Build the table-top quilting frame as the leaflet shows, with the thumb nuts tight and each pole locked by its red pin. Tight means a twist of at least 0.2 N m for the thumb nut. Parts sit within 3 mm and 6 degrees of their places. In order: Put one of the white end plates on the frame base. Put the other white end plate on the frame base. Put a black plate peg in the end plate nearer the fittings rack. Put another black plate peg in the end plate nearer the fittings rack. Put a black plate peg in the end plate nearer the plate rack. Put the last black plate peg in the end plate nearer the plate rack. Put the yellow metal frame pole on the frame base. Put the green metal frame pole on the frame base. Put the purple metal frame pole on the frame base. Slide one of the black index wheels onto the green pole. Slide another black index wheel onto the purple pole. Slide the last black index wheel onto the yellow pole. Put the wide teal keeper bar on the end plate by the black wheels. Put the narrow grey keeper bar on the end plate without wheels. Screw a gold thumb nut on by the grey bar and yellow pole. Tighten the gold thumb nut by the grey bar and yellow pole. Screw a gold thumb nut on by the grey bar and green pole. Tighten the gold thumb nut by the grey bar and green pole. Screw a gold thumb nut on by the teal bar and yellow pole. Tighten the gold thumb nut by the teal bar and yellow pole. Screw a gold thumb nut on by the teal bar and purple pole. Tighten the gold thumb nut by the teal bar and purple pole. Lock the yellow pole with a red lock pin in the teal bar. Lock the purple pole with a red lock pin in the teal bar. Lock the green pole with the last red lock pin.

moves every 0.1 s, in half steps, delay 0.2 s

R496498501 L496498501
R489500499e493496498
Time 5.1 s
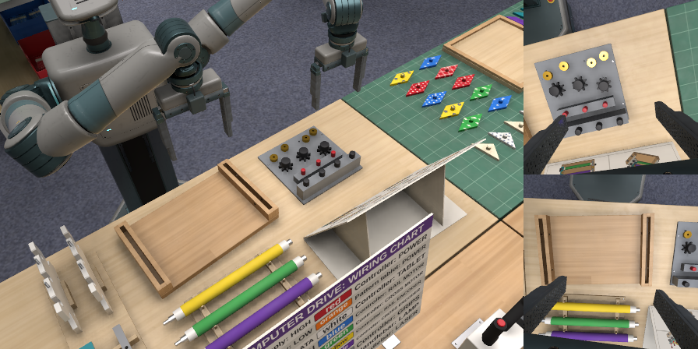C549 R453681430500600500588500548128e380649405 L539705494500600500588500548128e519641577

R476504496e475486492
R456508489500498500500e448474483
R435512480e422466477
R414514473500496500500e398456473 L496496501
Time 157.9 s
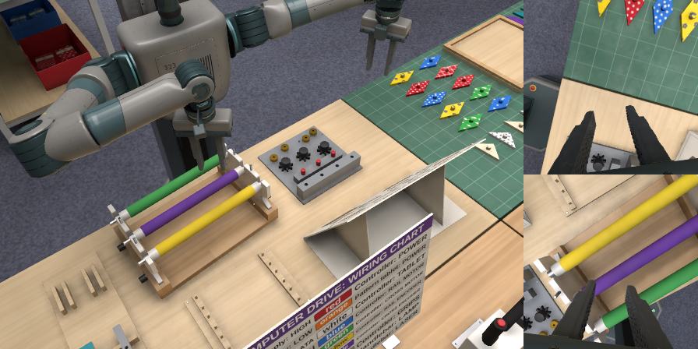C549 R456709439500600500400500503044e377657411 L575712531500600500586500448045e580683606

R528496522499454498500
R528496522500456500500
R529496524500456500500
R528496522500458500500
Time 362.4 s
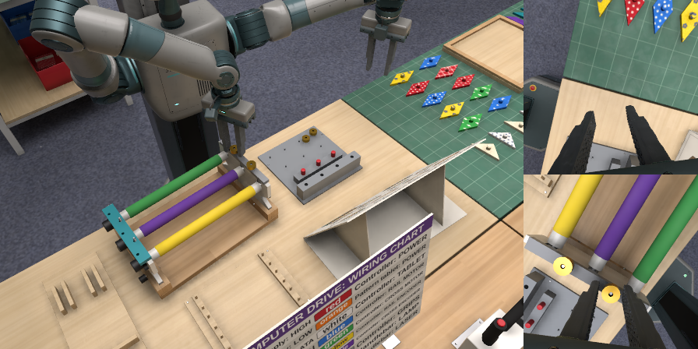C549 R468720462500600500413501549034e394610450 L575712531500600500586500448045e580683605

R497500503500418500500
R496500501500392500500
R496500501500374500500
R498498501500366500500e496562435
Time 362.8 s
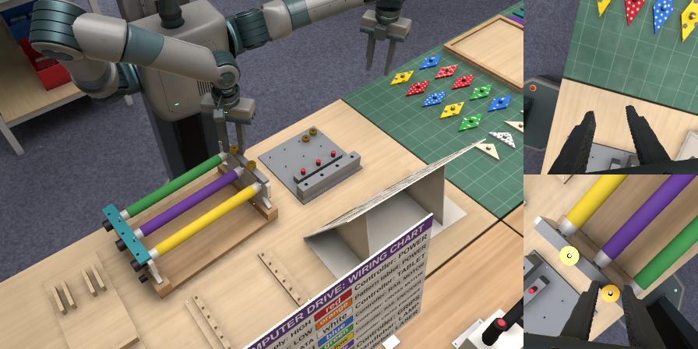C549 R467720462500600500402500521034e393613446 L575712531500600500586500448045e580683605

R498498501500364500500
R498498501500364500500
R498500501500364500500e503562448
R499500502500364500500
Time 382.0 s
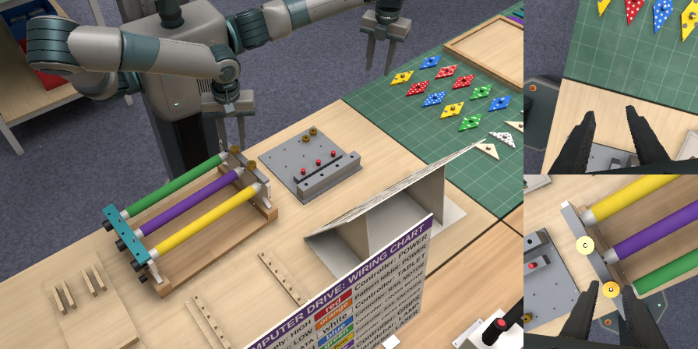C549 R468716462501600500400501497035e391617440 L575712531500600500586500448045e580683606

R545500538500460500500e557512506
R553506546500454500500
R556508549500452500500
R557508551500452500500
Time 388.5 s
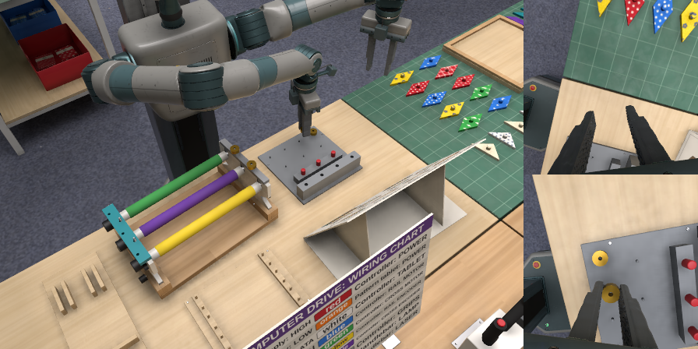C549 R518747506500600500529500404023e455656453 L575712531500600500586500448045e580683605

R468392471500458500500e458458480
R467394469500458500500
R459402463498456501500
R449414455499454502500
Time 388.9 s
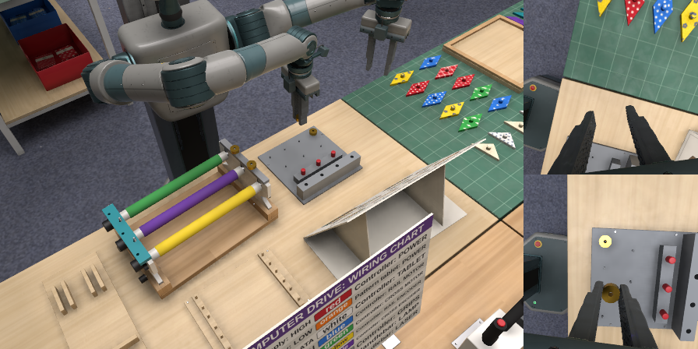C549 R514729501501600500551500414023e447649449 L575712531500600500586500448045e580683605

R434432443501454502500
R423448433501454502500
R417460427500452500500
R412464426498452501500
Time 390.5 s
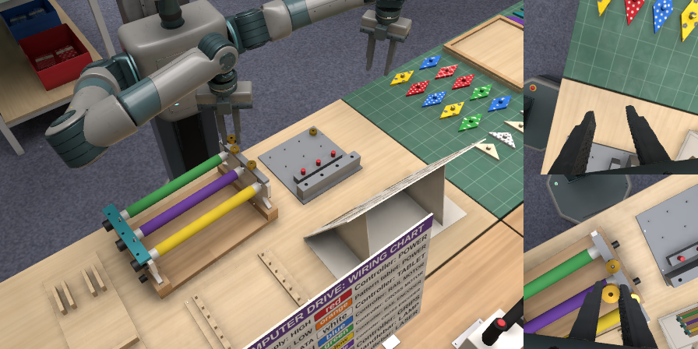C549 R466705454500600501600500502023e392655414 L575712530500600500586500448045e580683606

R417496418500456500500e398508496
R416498416498456501500e401508499
R418496416498456501500e404504506
R418494416498458501500
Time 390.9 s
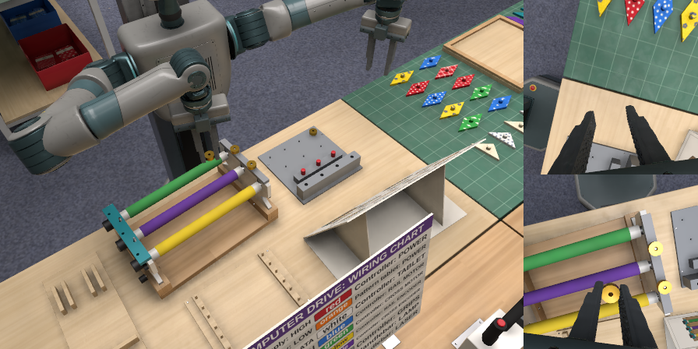C549 R453704440501600501597499526023e374656412 L575712531500600500586500448045e580683606

R418492414498458501500e410504513
R414494415498458501500e413504514
R413494413498458501500e417506515
R411496413500458500500e420504519
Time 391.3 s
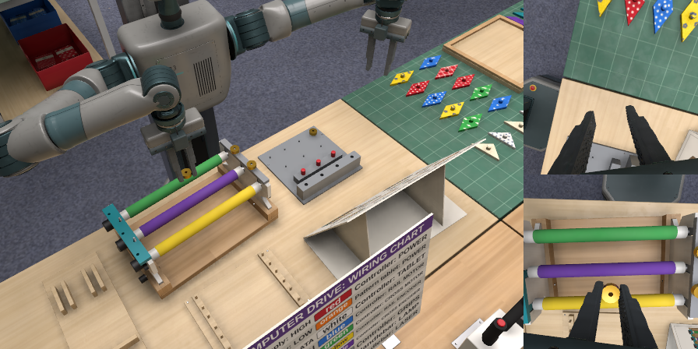C549 R440704425501600500587499549023e358658413 L575712531500600500586500448045e580683606

R415498411500458500500
R417498412498458501500e439516514
R422500415498462501500
R428502424499470502500
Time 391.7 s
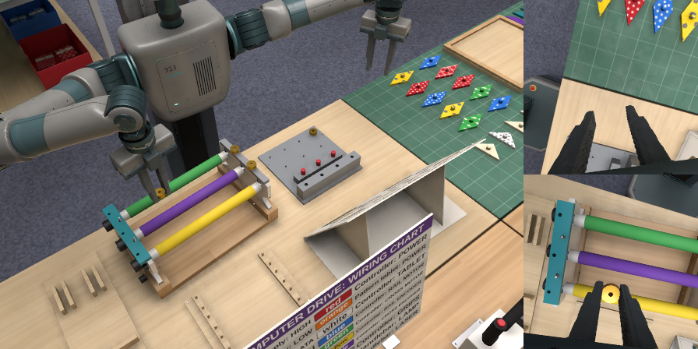C549 R426703411501600501573499569023e344659416 L575712531500600500586500448045e580683606

R443508438498478501500
R455512456498486501500
R470516473498492501500
R481514484
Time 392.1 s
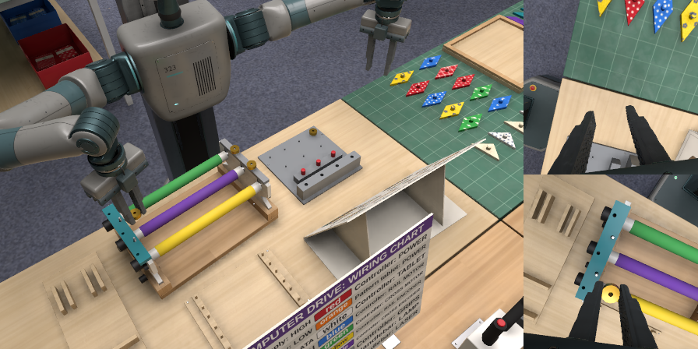C549 R414704397500600501558499581023e336663417 L575712530500600500586500448045e580683606

R490510492500498500500
R496504499500498500500
hold
R499498502
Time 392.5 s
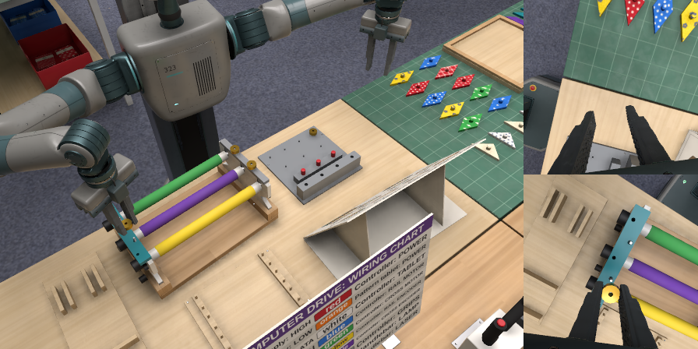C549 R410706393500600500555500583023e333666418 L575712531500600500586500448045e580683606

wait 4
R501498502
hold
hold
hold
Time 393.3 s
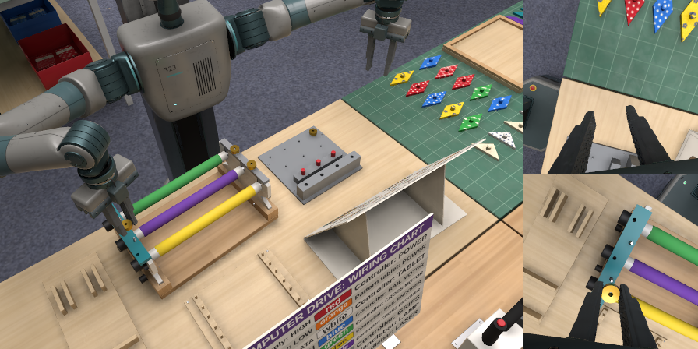C549 R410706393500600500555500584023e333666418 L575712531500600500586500448045e580683606

hold
R497508503
R497520505
R497528505
R497532505
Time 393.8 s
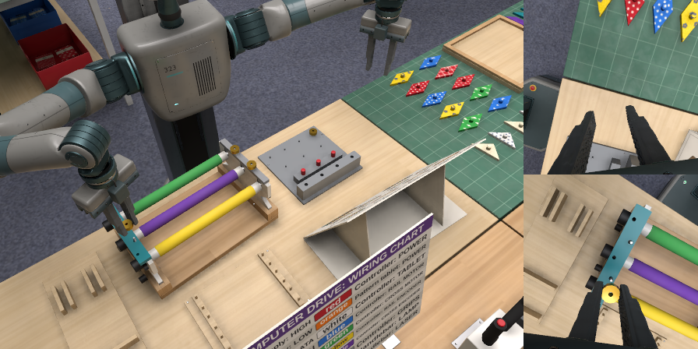C549 R410707393500600500555500584023e333666418 L575712531500600500586500448045e580683606

R497530505e494508502
R497526503
R497522503
R496520501
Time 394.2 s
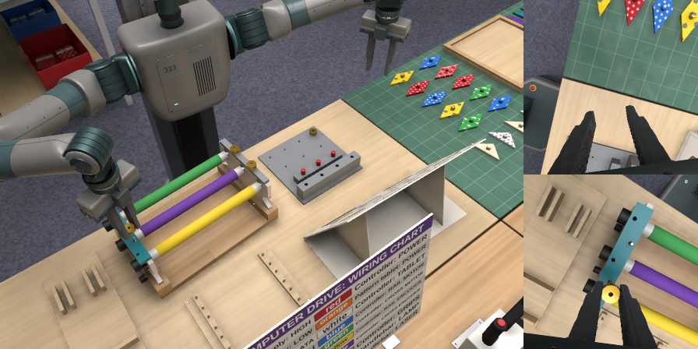C549 R410712394500600500555500584023e332668417 L575712530500600500586500448045e580683606

R496520501
R497518503
hold
hold
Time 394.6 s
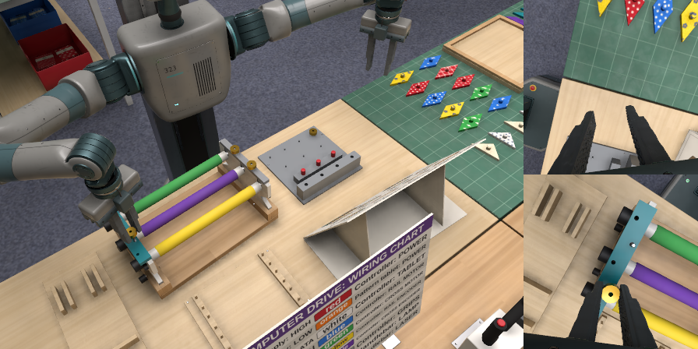C549 R410716394500600500555500584023e331669418 L575712531500600500586500448045e580683606

R499500502
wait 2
R500500500
R502502499
hold
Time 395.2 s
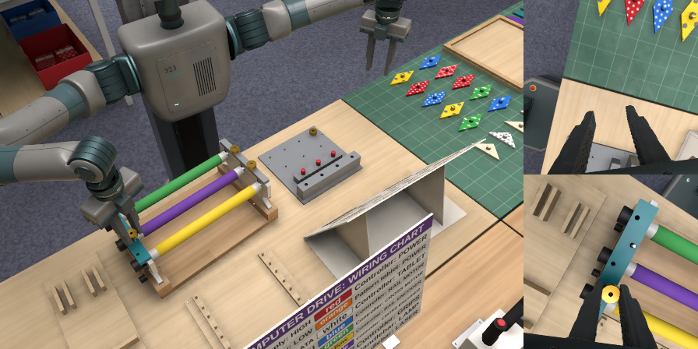C549 R410717394500600500555500584023e331670418 L575712530500600500586500448045e580683606

R502502499
hold
hold
R498498501
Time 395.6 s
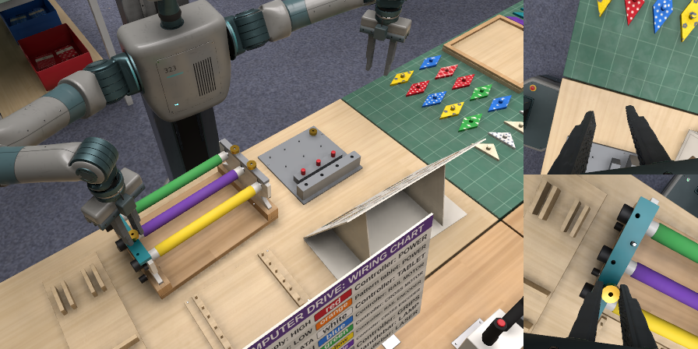C549 R411718394500600500555500584023e331670417 L575712530500600500586500448045e580683606

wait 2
R498500501
R496504501
hold
R498506501
R498506501
R498506501
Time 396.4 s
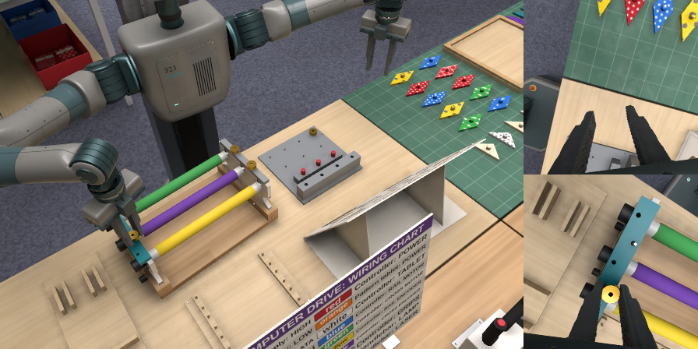C549 R411719394500600500555500584023e331671417 L575712531500600500586500448045e580683606

R499504502
R499504502
hold
hold
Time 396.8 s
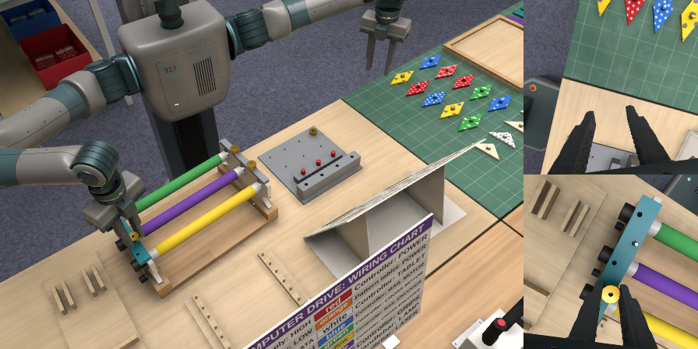C549 R411720394500600500555500584023e331671417 L575712530500600500586500448045e580683606

R498500501500522500500
R498500501500548500500
R498500501500582500500
R501500502500608500500e501486502
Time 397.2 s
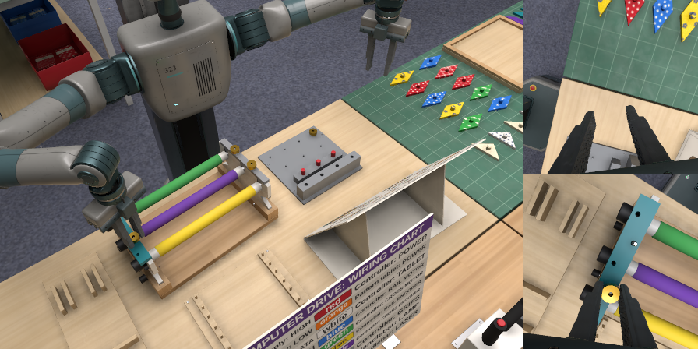C549 R411720394500600500560500580023e331671417 L575712531500600500586500448045e580683606

R501500502500626500500
R501500502500634500500
R500500500500636500500e503486503
R500500500500636500500
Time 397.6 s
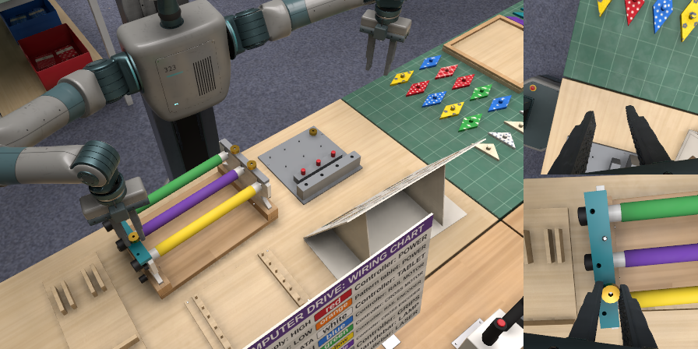C549 R411720394500600500595500532023e331670418 L575712531500600500586500448045e580683606

R500500500500636500500
R500500500500636500500e503484503
R500500500500636500500
R500500500500638500500
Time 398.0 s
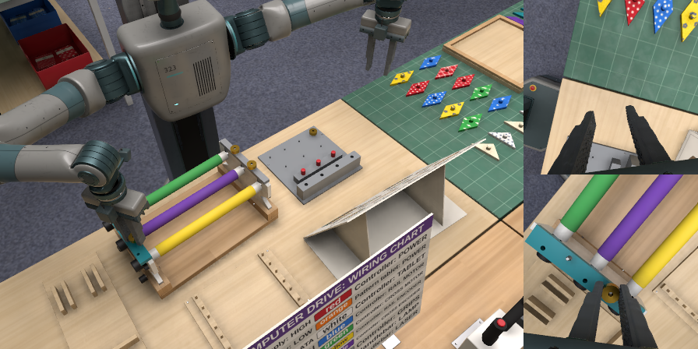C549 R411720394500600500590500455023e331667418 L575712531500600500586500448045e580683606

R500500500500638500500e503484503
R500500500500638500500
R500500500500636500500
R499500498500636500500e503482505
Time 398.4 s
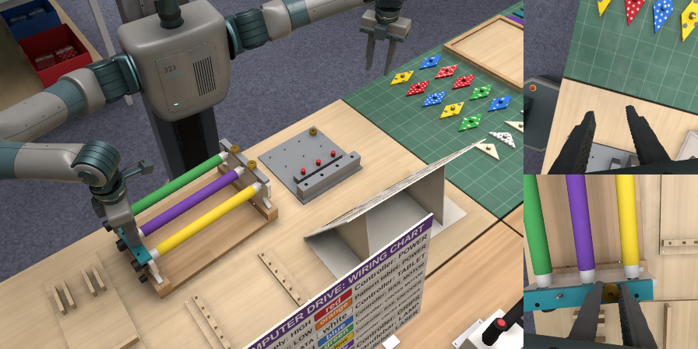C549 R411720394500600500531500405023e331665419 L575712531500600500586500448045e580683606

R499500498500636500500
R499500498500636500500
R499500498500636500500e503482505
R499500498500638500500
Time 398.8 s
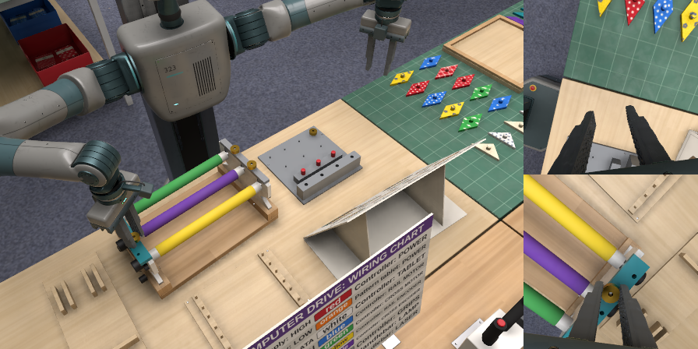C549 R411720394500600500455500410023e331662420 L575712531500600500586500448045e580683606

R499500498499638498500
R499500498500638500500e502482506
R498500499500636500500
R498500499500636500500
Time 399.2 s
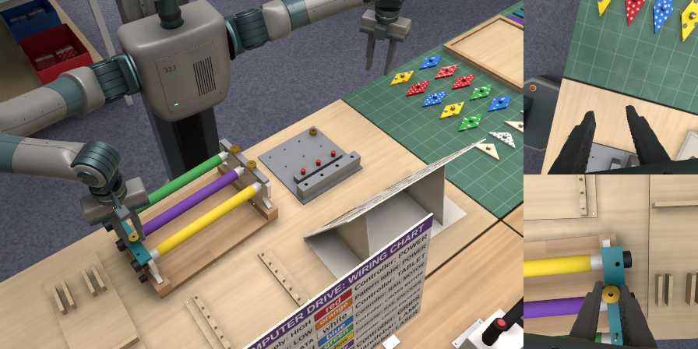C549 R411720393500600500405500468023e331659421 L575712531500600500586500448045e580683606

R498500499500636500500e504478507
R498500499500636500500
R498500501500636500500
R498500501500634500500
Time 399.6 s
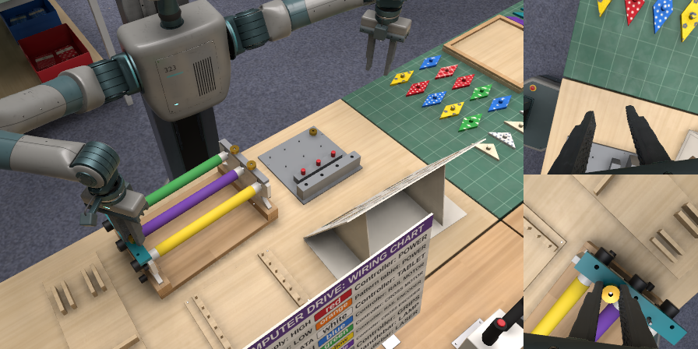C549 R411720393500600501410500544023e330656422 L575712531500600500586500448045e580683606

R498500501500616500500e508478506
R498500501500592500500
R498500501500556500500
hold
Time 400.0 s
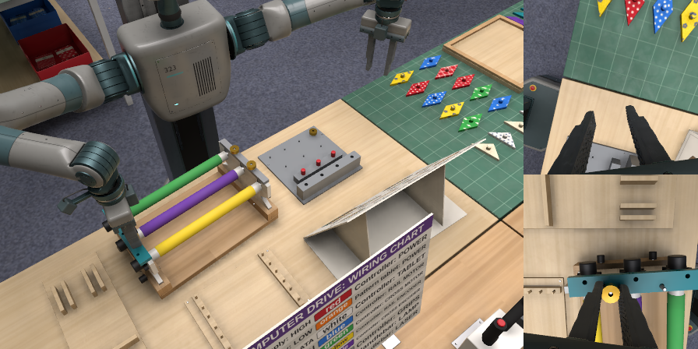C549 R411720393501600500462500593023e331653424 L575712531500600500586500448045e580683606

hold
hold
hold
R498500501500500500515
